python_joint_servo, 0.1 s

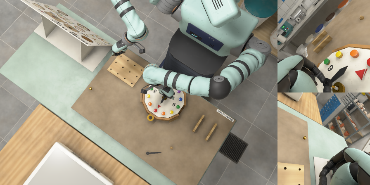R joints 128 95 -108 144 -142 108 -101, 403 -299 144, 0 0 -100, 76 -65 0, 0, tips 12 34 90, 16 41 91, 5 38 53. L joints 125 18 -103 86 -106 125 -45, 429 3 80, 0 0 -100, 13 -99 0, 3, tips 15 -27 91, 15 -48 91, 5 -37 56. Torso joints 194. Base. Camera 753 43 1289, -21 -13 -97, -57 82 1
right.servo_j([2.232, 1.651, -1.881, 2.513, -2.485, 1.887, -1.761])
right.gripper.move(0.000)
right.move_thumb(0.012, 0.034, 0.090)
right.move_index(0.016, 0.041, 0.091)
right.move_middle(0.005, 0.038, 0.053)
left.servo_j([2.178, 0.322, -1.805, 1.496, -1.856, 2.185, -0.782])
left.gripper.move(0.003)
left.move_thumb(0.015, -0.027, 0.091)
left.move_index(0.015, -0.048, 0.091)
left.move_middle(0.005, -0.037, 0.056)
torso.move(0.194)
base.move(0.000, 0.000, 0.000)

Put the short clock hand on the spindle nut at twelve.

right.move_thumb(0.016, 0.039, 0.087)
right.move_index(0.018, 0.036, 0.088)
left.servo_j([2.176, 0.321, -1.807, 1.497, -1.858, 2.182, -0.784])
left.gripper.move(0.000)
left.move_thumb(0.015, -0.030, 0.089)
left.move_index(0.015, -0.045, 0.090)
left.move_middle(0.005, -0.037, 0.055)
